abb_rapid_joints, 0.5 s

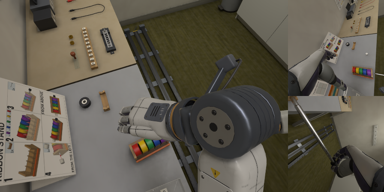R joints 17 26 -39 88 -16 -99 56, 476 -333 50, -32 -44 -84, 81 -59 0, 13, tips 16 32 124, 25 61 125, 4 60 124, -9 40 58, -19 35 60. L joints 67 -8 -42 80 15 -108 45, 622 -65 438, 0 0 -100, -100 0 0, 96, tips 15 12 123, 21 -106 124, 4 -106 125, -13 -107 122, -28 -104 102. Torso joints 800. Base. Camera 572 50 814, 23 -41 -88, -90 -43 -4
T_ROB_R: MoveAbsJ [17.2,26.0,-39.0,88.2,-15.7,-99.3,55.9], vmax, fine, tool0;
T_ROB_R: g_MoveTo 13.4;
T_ROB_R: Set_thumb [15.9,32.4,123.7];
T_ROB_R: Set_index [25.1,61.4,125.3];
T_ROB_R: Set_middle [4.1,60.3,124.3];
T_ROB_R: Set_ring [-9.4,40.4,58.1];
T_ROB_R: Set_little [-18.6,35.1,59.6];
T_ROB_L: MoveAbsJ [67.3,-7.9,-41.6,80.0,15.0,-107.6,44.8], vmax, fine, tool0;
T_ROB_L: g_MoveTo 96.0;
T_ROB_L: Set_thumb [15.0,12.0,123.1];
T_ROB_L: Set_index [21.1,-105.6,124.2];
T_ROB_L: Set_middle [4.0,-106.2,125.3];
T_ROB_L: Set_ring [-12.6,-106.9,121.5];
T_ROB_L: Set_little [-28.2,-104.4,102.2];
Set_torso [800.4];
Set_base [0.0,0.0,0.0];

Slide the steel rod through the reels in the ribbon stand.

T_ROB_R: MoveAbsJ [19.5,23.2,-40.0,85.3,-16.4,-99.7,55.9], vmax, fine, tool0;
T_ROB_R: g_MoveTo 0.0;
T_ROB_R: Set_thumb [19.4,68.7,105.7];
T_ROB_R: Set_index [21.0,41.4,116.9];
T_ROB_R: Set_middle [5.3,43.5,115.6];
T_ROB_R: Set_ring [-9.7,40.8,57.9];
T_ROB_R: Set_little [-17.6,35.3,60.0];
T_ROB_L: MoveAbsJ [67.3,-7.9,-41.6,80.1,15.0,-107.6,44.8], vmax, fine, tool0;
